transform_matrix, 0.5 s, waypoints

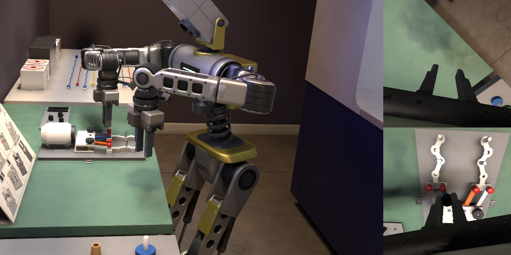R 365 -104 989, 0 -1 -100, 15 99 -1, 17. L 420 260 1033, 0 0 -100, -9 100 0, 35. Base. Camera 1033 1367 1547, -54 -78 -33, -83 55 7
right matrix: -0.989 0.149 0.000 0.365 0.149 0.989 -0.009 -0.104 -0.001 -0.009 -1.000 0.989; gripper: 0.017
left matrix: -0.996 -0.087 0.001 0.420 -0.087 0.996 -0.003 0.260 -0.001 -0.003 -1.000 1.033; gripper: 0.035
base: 0.000 0.000 0.000

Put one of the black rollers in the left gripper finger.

right matrix: -0.987 0.158 0.004 0.335 0.158 0.988 0.002 -0.015 -0.004 0.002 -1.000 0.973; gripper: 0.008
left matrix: -0.996 -0.087 0.001 0.421 -0.087 0.996 -0.004 0.261 -0.001 -0.004 -1.000 1.032
